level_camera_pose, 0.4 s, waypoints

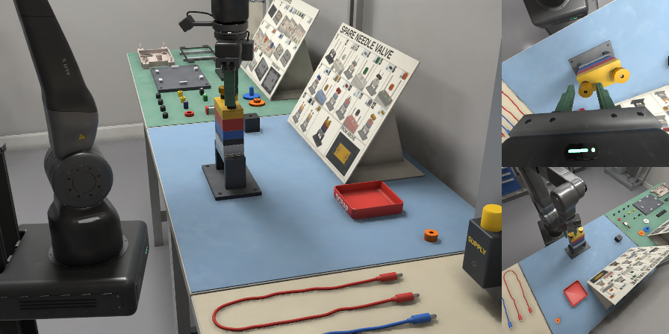R -44 389 1214, -1 100 1, 9 -1 100, 41. Base. Camera 598, -1 41 91, 100 1 0
R489597553499600501509499600041 B500500500

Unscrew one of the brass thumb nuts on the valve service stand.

R489597553499600501509499600033
